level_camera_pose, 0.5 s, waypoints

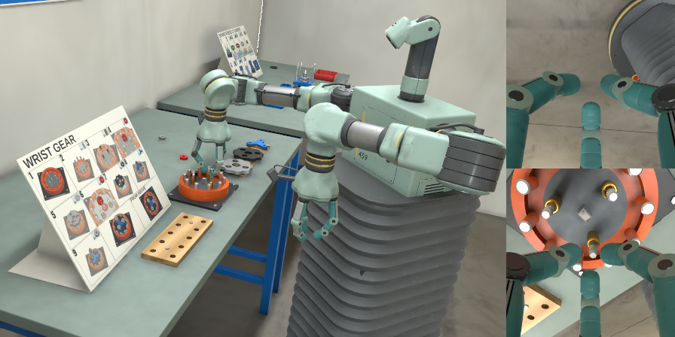R -57 585 1342, 0 100 0, 100 0 -4, 20, tips 0 -17 146, 15 9 146, -16 9 146. L 173 536 946, 0 100 0, -32 0 95, 21, tips 0 18 146, 16 -9 147, -16 -9 147. Base. Camera 676, 4 39 92, 99 -11 0
R486646585500600500600500496020t500500500i500500500m500500500 L543634486500600500468500595021t500500500i500500500m500500500 B500500500

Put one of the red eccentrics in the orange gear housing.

R481645596501600500599499514040t500489501i509505500m491505500 Lm499500500
